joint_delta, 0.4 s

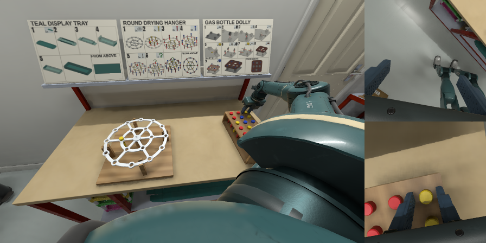R joints 72 80 -104 37 120 -54 -19, 352 -777 925, 24 -14 -96, -51 -86 0, 35. L joints -24 116 29 103 114 -87 24, 406 398 1162, 0 0 -100, 0 -100 0, 110. Torso joints 475. Base. Head -37 42. Camera 96 -51 1410, 59 -45 -67, -61 -79 0

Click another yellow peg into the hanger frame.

R502501499503492502505465 B500500500 E500500
